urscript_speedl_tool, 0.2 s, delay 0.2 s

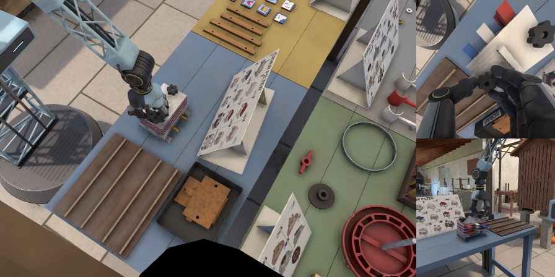R -181 1079 585, 0 100 0, 98 0 20, 32, tips 0 -26 175, 30 19 175, 0 29 178, -30 17 175. Base. Camera 1222, 3 91 41, 100 -3 0

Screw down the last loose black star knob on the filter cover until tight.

speedl(in_tool([0.006, -0.001, 0.000, 0.02, -0.02, 1.99]), a=5)
rq_move(226)
set_thumb([0.000, -0.013, 0.011])
set_index([0.000, 0.004, 0.007])
set_middle([0.000, 0.007, 0.004])
set_ring([0.000, 0.014, 0.004])
set_base([0.000, 0.000, 0.00])
